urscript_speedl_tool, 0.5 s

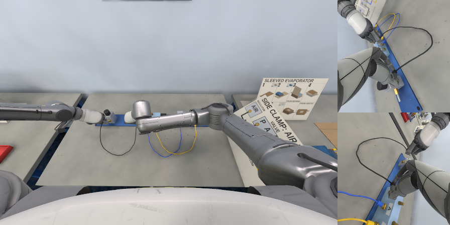R -193 600 364, 15 93 34, -99 14 5, 0, tips 18 41 122, 19 65 123, 7 49 67, -11 47 60. L -413 601 364, -14 93 35, -99 -14 -4, 0, tips 18 -41 122, 19 -64 123, 7 -49 67, -11 -47 60. Base. Head 0 53. Camera 713, 0 80 60, 100 0 0

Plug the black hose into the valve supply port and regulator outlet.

speedl(in_tool([0.037, 0.012, 0.102, 0.09, 0.00, -0.03]), a=5) # right
rq_move(254) # right
set_thumb([0.002, 0.005, -0.002]) # right
set_index([0.002, -0.004, -0.002]) # right
set_middle([0.000, 0.000, 0.000]) # right
set_ring([0.000, 0.000, 0.000]) # right
speedl(in_tool([0.038, -0.014, 0.100, -0.08, -0.03, 0.03]), a=5) # left
rq_move(255) # left
set_thumb([0.004, -0.022, -0.014]) # left
set_index([0.005, 0.022, -0.016]) # left
set_middle([0.000, 0.000, 0.000]) # left
set_ring([0.000, 0.000, 0.000]) # left
set_base([0.000, 0.000, 0.000])
set_head([0.00, 0.00])
